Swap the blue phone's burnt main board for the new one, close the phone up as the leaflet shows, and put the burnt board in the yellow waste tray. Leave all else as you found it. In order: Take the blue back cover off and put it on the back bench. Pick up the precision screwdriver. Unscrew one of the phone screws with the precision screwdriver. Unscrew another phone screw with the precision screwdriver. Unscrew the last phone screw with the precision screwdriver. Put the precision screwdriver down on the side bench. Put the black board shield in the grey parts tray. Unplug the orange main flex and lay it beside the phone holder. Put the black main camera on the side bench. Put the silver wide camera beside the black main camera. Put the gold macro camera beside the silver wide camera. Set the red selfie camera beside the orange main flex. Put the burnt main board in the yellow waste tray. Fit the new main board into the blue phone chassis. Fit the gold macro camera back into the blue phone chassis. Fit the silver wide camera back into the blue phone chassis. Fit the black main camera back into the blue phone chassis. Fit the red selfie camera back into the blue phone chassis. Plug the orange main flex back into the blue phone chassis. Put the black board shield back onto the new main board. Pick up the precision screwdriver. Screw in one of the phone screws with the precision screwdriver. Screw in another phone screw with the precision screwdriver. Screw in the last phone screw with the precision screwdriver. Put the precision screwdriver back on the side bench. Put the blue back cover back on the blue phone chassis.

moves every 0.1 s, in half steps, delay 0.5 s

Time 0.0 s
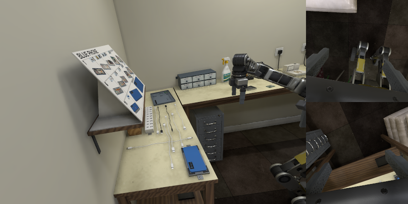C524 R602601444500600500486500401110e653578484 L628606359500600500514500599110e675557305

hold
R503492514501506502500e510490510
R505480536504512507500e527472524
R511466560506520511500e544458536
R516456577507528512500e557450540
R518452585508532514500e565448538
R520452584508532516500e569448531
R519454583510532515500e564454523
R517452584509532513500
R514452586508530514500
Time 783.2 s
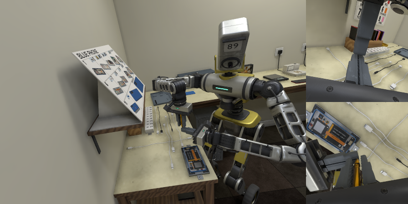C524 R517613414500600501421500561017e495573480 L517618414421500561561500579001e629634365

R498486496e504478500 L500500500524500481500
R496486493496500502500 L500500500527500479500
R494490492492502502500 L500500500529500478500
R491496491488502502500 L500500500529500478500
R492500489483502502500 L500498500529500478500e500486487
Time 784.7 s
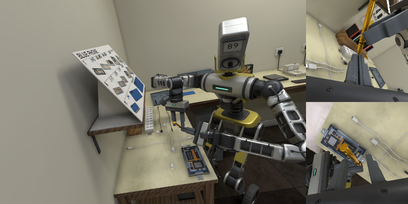C524 R512609408496597476423512563036e492572488 L517618415421500561544431557001e629628361

R490506490483502502500 L500502500529500478500e498488492
R491508487481504503500 L500500500529500478500
R491510487481502503494 L500498500529500478500
R489510488481502503500 L500500500529500478500
R492510489481504503500 L500500500524500481500
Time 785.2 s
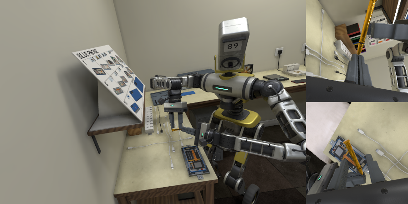C524 R509610404492591458424521562036e490575494 L517618414421500561524408532001e629625359

R493512490484504504500 L500500500519500485500
R494510492486502503500 L500500500513500491500
R494508494488502502500
R495506496492500502500
L500500500500500500500
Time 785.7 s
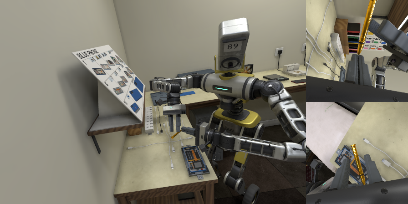C524 R506612401488582445425529559030e489580499 L517618414421500561506400508001e628622357

hold
hold
R502504499500500500495
R504510498500502500491
R503514496
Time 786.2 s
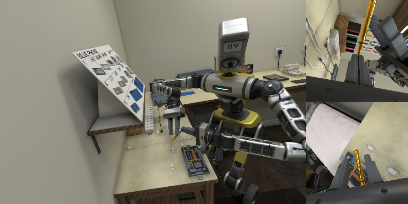C524 R505615399485576436425534557030e488583501 L517618414421500561500400500001e628622357

R503512496500500500496
R504512498
R504510500
hold
hold
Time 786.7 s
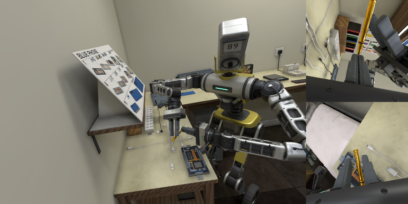C524 R505616399485576436426534558021e488584501 L517618414421500561500400500001e628622357

hold
R500498500500500500497
R500498500500500500483
hold
hold
hold
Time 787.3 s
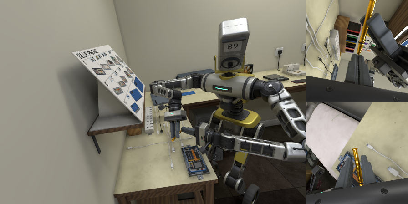C524 R506618398485576436426534558017e488585500 L517618414421500561500400500001e628622357

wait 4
L500500500500500500514
L500500500500500500508
hold
hold
L500500500500500500508
L502500499
L510500493500500500503
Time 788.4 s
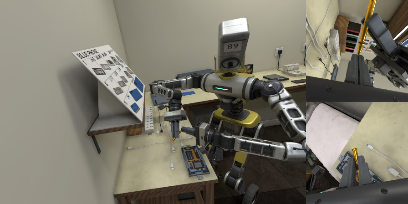C524 R506618398485576436426534557008e488585500 L517618414421500561500400500014e628622357

L519500485
R500498500 L519500485
hold
hold
hold
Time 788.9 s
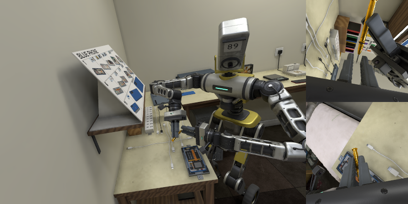C524 R506618398485576436426534558008e488585500 L517618414421500561500400500018e630622357

hold
R494502528504506498500 L511500492495500503505
R490504558507514496500 L525500482490500507507
R484504581510522497500 L532498476486500512500
R481506596513526495500 L536500474482502514504
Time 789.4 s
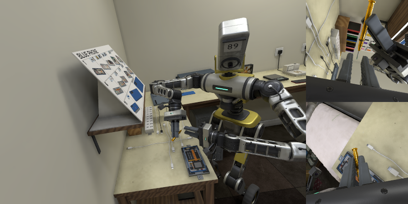C524 R506618398485576436426534558008e488585500 L520618412421500561500400500018e633622357

R481506601514528492500 L530500475480502513500e535492502
R481506601514530492500 L523500479479502511504
R482506602511530492500 L520502482478504510500
R482506602510532490500 L518504483479504507504
R483504604510532490500 L515502485479504507500
